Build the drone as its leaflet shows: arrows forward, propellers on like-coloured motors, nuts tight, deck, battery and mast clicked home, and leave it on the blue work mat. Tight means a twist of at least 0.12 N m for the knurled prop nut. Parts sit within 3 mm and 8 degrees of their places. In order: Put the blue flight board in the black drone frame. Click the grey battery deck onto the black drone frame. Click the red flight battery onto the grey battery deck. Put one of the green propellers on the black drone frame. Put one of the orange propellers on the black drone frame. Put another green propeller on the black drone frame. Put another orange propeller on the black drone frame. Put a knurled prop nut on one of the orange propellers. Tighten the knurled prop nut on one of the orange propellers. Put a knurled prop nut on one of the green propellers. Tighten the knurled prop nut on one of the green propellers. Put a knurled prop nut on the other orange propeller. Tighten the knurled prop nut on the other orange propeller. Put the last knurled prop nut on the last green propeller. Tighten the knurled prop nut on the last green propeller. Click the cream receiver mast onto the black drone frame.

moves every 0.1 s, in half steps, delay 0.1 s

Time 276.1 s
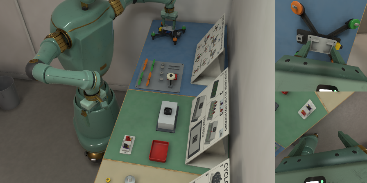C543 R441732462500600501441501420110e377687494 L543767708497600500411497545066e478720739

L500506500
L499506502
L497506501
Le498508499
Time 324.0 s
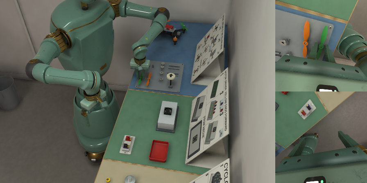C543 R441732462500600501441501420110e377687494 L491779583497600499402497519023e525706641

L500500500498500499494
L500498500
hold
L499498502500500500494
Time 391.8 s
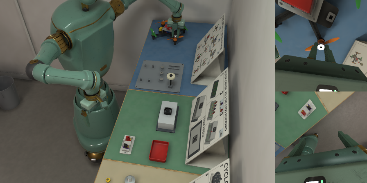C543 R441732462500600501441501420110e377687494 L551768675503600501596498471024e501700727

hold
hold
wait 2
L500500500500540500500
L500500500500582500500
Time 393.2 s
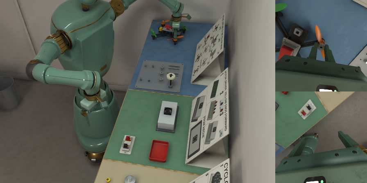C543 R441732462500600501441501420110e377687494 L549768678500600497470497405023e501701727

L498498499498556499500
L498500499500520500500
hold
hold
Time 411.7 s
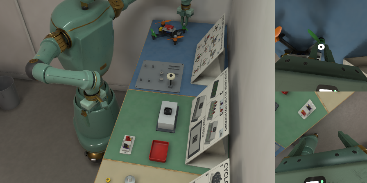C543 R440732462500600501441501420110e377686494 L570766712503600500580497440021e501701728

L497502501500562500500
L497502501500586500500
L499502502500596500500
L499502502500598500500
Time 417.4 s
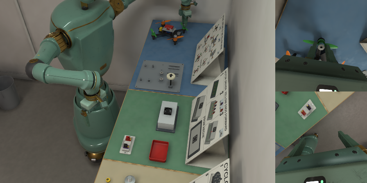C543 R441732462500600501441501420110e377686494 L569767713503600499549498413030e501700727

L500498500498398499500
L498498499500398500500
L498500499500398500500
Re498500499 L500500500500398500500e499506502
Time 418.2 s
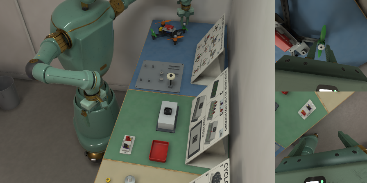C543 R441732462500600501441501420110e377686494 L572767712502600503594497533030e501700727

hold
L500498500500500500495
hold
L498500499500502500495
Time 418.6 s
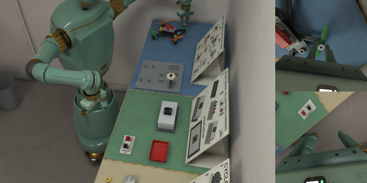C543 R441732462500600501441501420110e377686494 L572767712502600503594497535025e501701727

hold
L498500499500500500495
hold
L498500499500508500495
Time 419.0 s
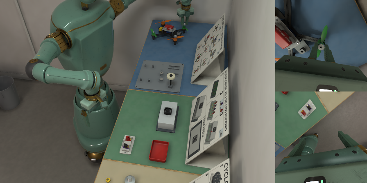C543 R441732462500600501441501419110e377686494 L572767712502600503594497534021e501700727

L498500499500524500500
L500500500500548500500
L499500502500578500504
L500500500500596500500
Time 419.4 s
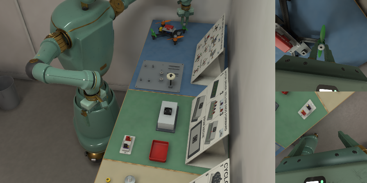C543 R441732462500600501441501419110e377686494 L572767712503600502599497516021e501700727

L500500500500602500500
L500500500500600500500
L500500500500600500500
L500500500500602500500
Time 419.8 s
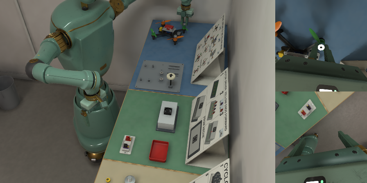C543 R440732462500600501441501420110e377686494 L570767712504600500578497438021e501700727

L500500500500602500500
L500500500500602500500
L500500500500602500500
L500500500500602500500
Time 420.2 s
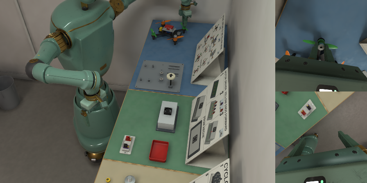C543 R440732462500600501441501420110e377686494 L569767714503600498523497403021e501700727

L500500500500602500500
L500500500500604500500
L500500500500602500500
L500500500500602500500
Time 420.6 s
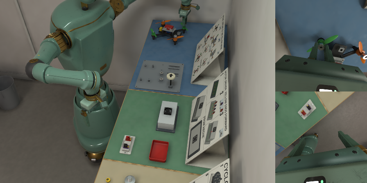C543 R440732462500600501441501420110e377686494 L570767716500600496441497420021e501701727

L500500500500600500500
L498500499500602500500
L498500499501600498500
L498498499500602500500
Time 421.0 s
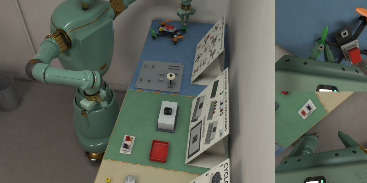C543 R441732462500600501441501420110e377686494 L571767717497600498402497483021e501700727

L498498499500602500500
L500498500500602500500
L499498502500602500500
L499498502500602500500
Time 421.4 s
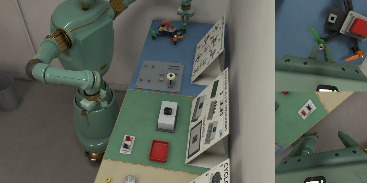C543 R441732462500600501441501420110e377686494 L573767716496600500417497556021e501701727

L499498502500602500500
L500498500500600500500
L500498500500602500500
L500498500500602500500
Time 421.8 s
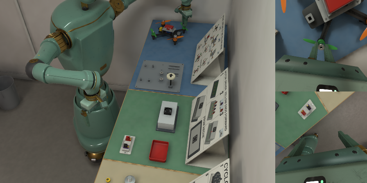C543 R441732462500600501441501420110e377686494 L574767715497600502469497595021e501701727

L499498502498604499500
L499498502498580499500
L497498501500538500500
hold
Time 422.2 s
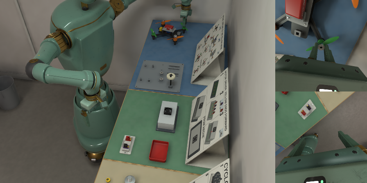C543 R441732462500600501441501420110e377686494 L574767713500600503541497591021e501701727

hold
L498498499500500500515
L498498499500500500509
hold
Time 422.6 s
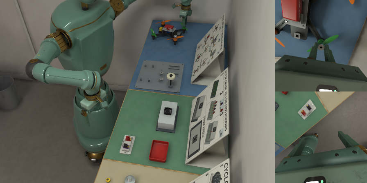C543 R441732462500600501441501420110e377686494 L573767713500600503543497590035e501701727

hold
L499500502500496500500
L499500502500484500500
L500500500500466500500
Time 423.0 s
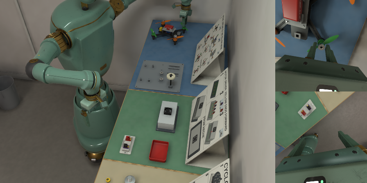C543 R441732462500600501441501420110e377686494 L573767713499600503540497592030e501700727

L500500500500438500500
L499500502500412500500
L499498502500400500500
L500498500500398500500
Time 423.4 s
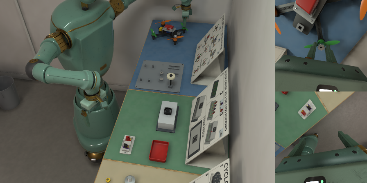C543 R441732462500600501441501420110e377686494 L574767714498600503489497599030e501700727

L500498500500398500500
L500500500500400500500
L500500500500400500500
L497500501500398500500
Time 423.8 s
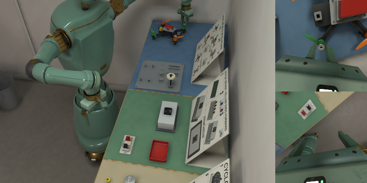C543 R441732462500600501441501420110e377686494 L573767716497600500423497564030e501700727

L497498501500398500500
L500498500500400500500
L500498500500400500500
L500500500500398500500
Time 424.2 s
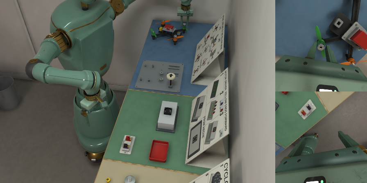C543 R441732462500600501441501420110e377686494 L572767716498600498400497493030e501700727

L499500502500398500500
L499498502500398500500
L499498502500398500500
L500500500500398500500
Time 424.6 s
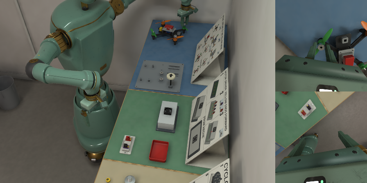C543 R441732462500600501441501420110e377686494 L570767716499600497426498433030e501699727

L500500500500398500500
L498500499500398500500
L498498499498398499500
L500498500498400499500
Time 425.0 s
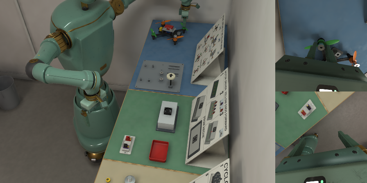C543 R441732462500600501441501420110e377686494 L569767714502600498503498400030e501699727

L500498500500396500500
L500500500499396502500
L499500502500398500500e498508503
L499500502500400500500
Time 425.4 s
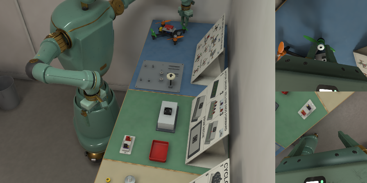C543 R441732462500600501441501420110e377686494 L570767713503600499572497430030e501700727

L498498499500398500500
L498500499500398500500
L500498500500398500500
L499498502500406500500
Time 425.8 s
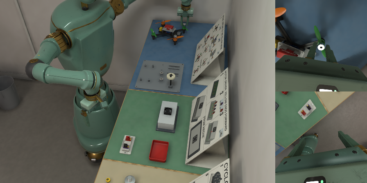C543 R441732462500600501441501420110e377686494 L571767712502600502600498499030e501700727

L500498500500442500500
L500500500501478498500
hold
L499500502500500500495
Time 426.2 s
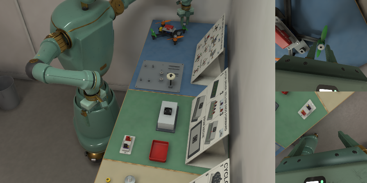C543 R441732462500600501441501420110e377686494 L572767712502600503594497535030e501700727

L499498502
L500498500500502500495
hold
L500500500498500499495
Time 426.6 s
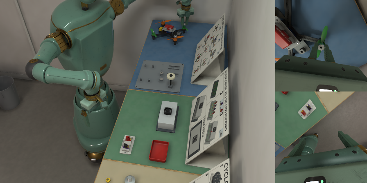C543 R441732462500600501441501420110e377686494 L572767712502600503594497534021e501700727

hold
L500500500500502500495
L498500499500516500500
L498500499500534500504
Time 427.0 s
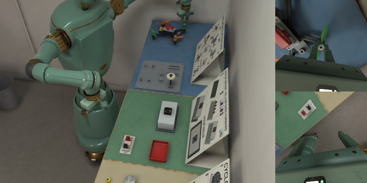C543 R441732462500600501441501420110e377686494 L572767712502600503595497533021e501699727

L498500499500564500500
L498500499500588500500
L498500499500600500500
L498500499500602500500
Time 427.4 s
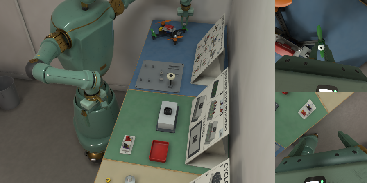C543 R441732462500600501441501420110e377686494 L571767712503600501598497481021e501699727

L500500500500602500500
L500500500500602500500
L498500499500600500500
L498500499500600500500
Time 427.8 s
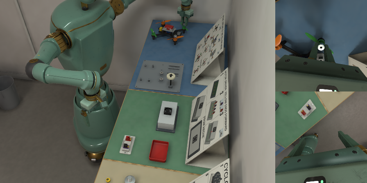C543 R440732462500600501441501420110e377686494 L570767713503600499558497418021e501699727

L498498499500604500500
L497498501500602500500
L499500502500600500500
L499500502500602500500
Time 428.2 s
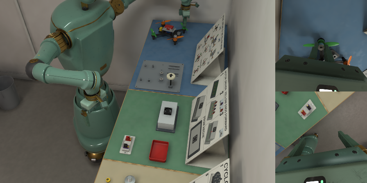C543 R441732462500600501441501420110e377686494 L569767715502600497484497401021e501700727

L499500502500602500500
L499500502500602500500
L499498502500602500500
L499498502501602498500
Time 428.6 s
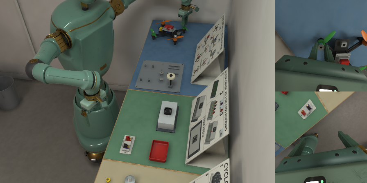C543 R441732462500600501441501420110e377686494 L570767716499600496420497440021e501700727

L499498502501600498500
L499498502500602500500
L500498500500602500500
L500498500500602500500
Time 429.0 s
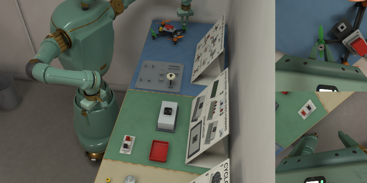C543 R441732462500600501441501420110e377686494 L572767717497600498401497511021e501700727

L500498500500602500500
L500498500501602498500
L500498500501600498500
L500498500500600500500
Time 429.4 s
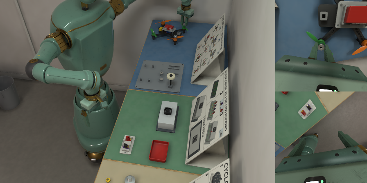C543 R441732462500600501441501419110e377686494 L573767716497600501436497577021e501700727

L500498500500602500500
L498498499500602500500
L498498499500602500500
L497498501500594500500
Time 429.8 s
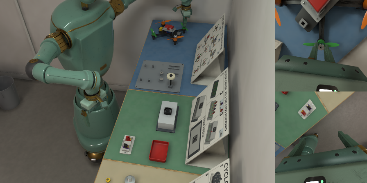C543 R441732462500600501441501420110e377686494 L574767714498600503508497600021e501700727

L497498501500558500500
L497498501500522500500
hold
hold
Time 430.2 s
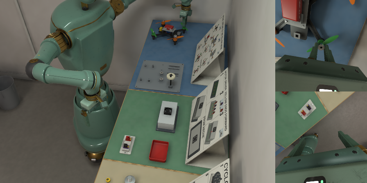C543 R441732462500600501441501420110e377686494 L574767713500600503542497591021e501700727

hold
L499498502500500500515
L499498502500500500509
hold
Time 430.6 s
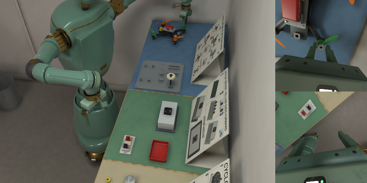C543 R441732462500600501441501420110e377686494 L573767713500600504542497591032e501700727

hold
L500500500500496500500
L498500499500484500500
L498500499500466500500
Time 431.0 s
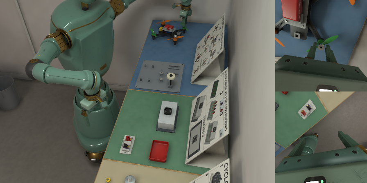C543 R441732462500600501441501420110e377686494 L574767713499600503538497593030e501700727

L500498500500436500500
L500498500500412500500
L500500500500402500500
L499500502500398500500
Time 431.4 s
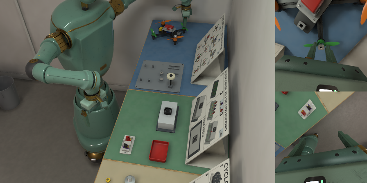C543 R441732462500600501441501420110e377686494 L574767714498600503480497598030e501700727

L499500502500398500500
L500498500500400500500
L500498500500398500500
L498500499500398500500
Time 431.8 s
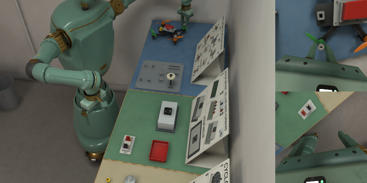C543 R441732462500600501441501420110e377686494 L573767716496600500418497557030e501700727

L500500500500398500500
L499498502500398500500
L497500501500398500500e498504503
L498498499500398500500
